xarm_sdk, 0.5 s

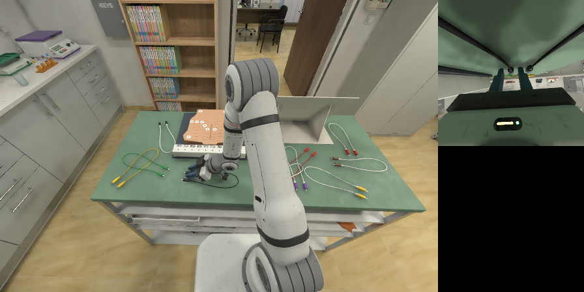R 447 286 15, 13 81 -57, -99 16 0, 30. Base. Head 0 48. Camera 3 150 690, 67 0 -74, 0 -100 0
arm.set_servo_cartesian([447.1, 285.6, 15.4, 180.0, 54.9, -99.3])
arm.set_gripper_position(235)
base.move(0.0, 0.0, 0.0)
head.move(-0.1, 48.0)

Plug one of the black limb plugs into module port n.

arm.set_servo_cartesian([447.2, 285.7, 15.1, 180.0, 54.9, -99.3])
arm.set_gripper_position(3)
base.move(0.2, 0.0, 0.0)
